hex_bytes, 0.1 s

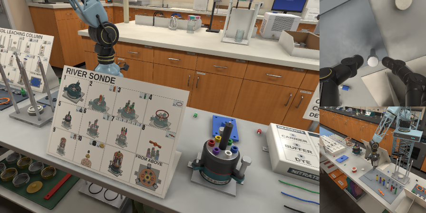R -187 400 680, 0 100 0, 69 0 -72, 36, tips 0 -30 176, 30 122 159, 0 29 178, -30 124 157. Base. Camera 480, 3 51 86, 100 -6 0

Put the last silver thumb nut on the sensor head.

80080481A800800800C3C800800800800800800800800800800800800800800800
